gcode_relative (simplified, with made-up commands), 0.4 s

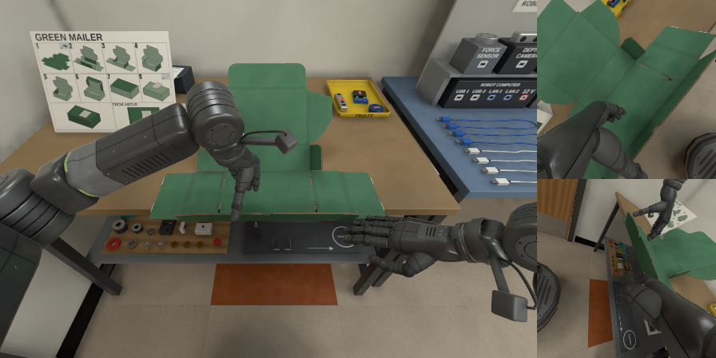R 361 -247 802, 0 0 -100, 57 82 0, 42, tips 56 91 68, 27 143 97, 5 153 102, -18 146 97, -39 125 84. L 480 50 864, -32 8 -94, -91 25 33, 96, tips 15 12 123, 21 -106 124, 4 -106 126, -13 -107 122, -28 -104 102. Base. Head 0 37. Camera 163 -1 1261, 69 0 -73, 0 -100 0

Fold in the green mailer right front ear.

T1 G91 G1 X-0.2 Y0.4 Z0.0 A0.0 B0.0 C0.0 S42.3
T1 M100 (thumb) 1.1 0.1 0.0
T2 G91 G1 X6.1 Y-0.7 Z-43.4
